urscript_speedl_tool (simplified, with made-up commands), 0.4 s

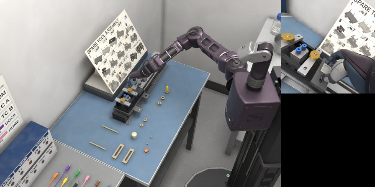R -58 1438 1306, -7 99 -15, -87 1 49, 31, tips 12 18 105, 20 61 105, 5 61 104, -9 36 47, -18 35 43. Base. Camera 2391, -1 75 66, 100 2 0

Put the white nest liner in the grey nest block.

speedl(in_tool([0.000, 0.002, -0.006, 0.00, 0.00, 0.00]), a=5)
rq_move(147)
set_thumb([0.000, 0.000, 0.000])
set_index([0.000, -0.004, 0.000])
set_middle([0.000, 0.003, 0.001])
set_ring([0.000, 0.000, 0.000])
set_little([0.000, 0.000, 0.000])
set_base([0.000, 0.000, 0.000])
